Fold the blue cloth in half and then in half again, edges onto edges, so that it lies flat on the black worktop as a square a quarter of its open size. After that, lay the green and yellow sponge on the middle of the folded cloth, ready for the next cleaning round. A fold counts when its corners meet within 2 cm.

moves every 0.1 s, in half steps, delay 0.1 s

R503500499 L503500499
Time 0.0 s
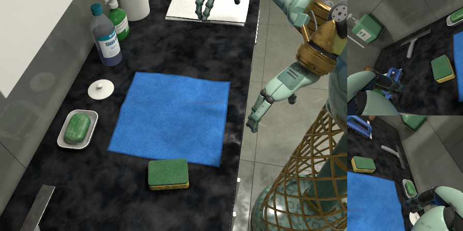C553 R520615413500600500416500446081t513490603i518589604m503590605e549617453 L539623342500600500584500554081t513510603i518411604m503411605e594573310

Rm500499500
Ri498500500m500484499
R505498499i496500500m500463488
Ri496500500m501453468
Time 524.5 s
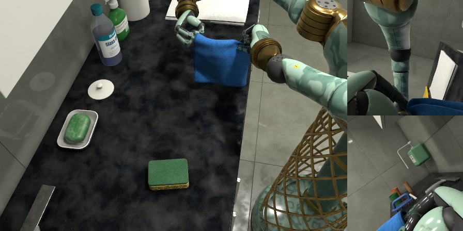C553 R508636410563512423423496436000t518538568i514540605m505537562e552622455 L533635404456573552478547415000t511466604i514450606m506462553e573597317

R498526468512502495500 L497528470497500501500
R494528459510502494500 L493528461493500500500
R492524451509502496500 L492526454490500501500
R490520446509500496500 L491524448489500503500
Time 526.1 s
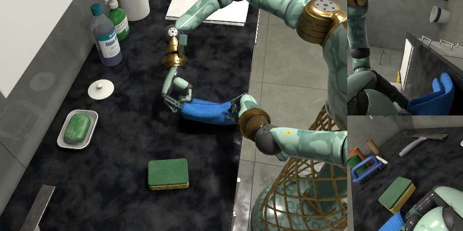C553 R499659371563537431423537449000t518538568i514540605m505537562e535620442 L524657366451580535476526406000t511466604i514451606m506462553e576598305

R495528465535512495500 L497532466495500501500
R497526466535514495500 L496530467495500501500
R498526471534514497500 L498530476495500501500
R499528478533514499500 L499530481495500501500e490518508
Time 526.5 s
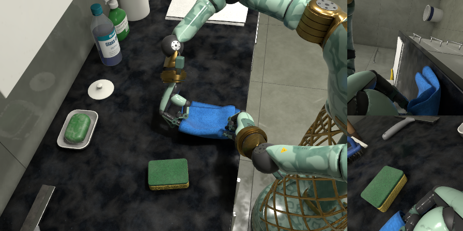C553 R497665363559551438421551467000t518538568i514540605m505537562e529617436 L522664358450581531476521405000t511466604i514451606m506462553e576601303

R499526481532512498500 L500530484e490516513
R500522484529512498500 L500526488497498501500e491520507
R502516489523510500500 L502518492e494518503
R502512492515506502500 L504512493499500502500
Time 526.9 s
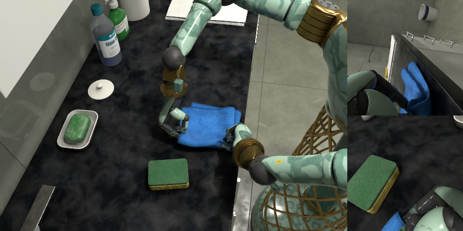C553 R495672359555564446420558487000t518538568i514540605m505537562e525612427 L521671355450582529476518405000t511466604i514451606m506462553e574604304

R505506496506504501500 L505506496
hold
R504498500500500500500
hold
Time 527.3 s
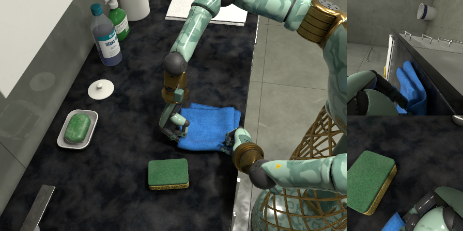C553 R495674358553568449419558493000t518538568i514540605m505537562e524610425 L521673354449582528476518405000t511466604i514451606m506462553e574606303

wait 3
R504500500
hold
R506500501
hold
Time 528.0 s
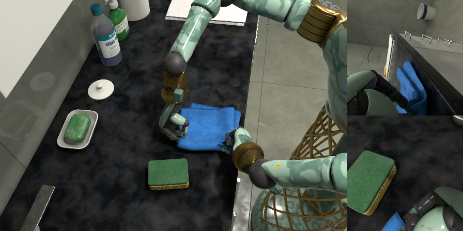C553 R495674358553568449419558493000t518538568i514540605m505537562e524610424 L521673354449582528476518405000t511466604i514451606m506462553e574606303

hold
hold
hold
Le499518490
Le501524482
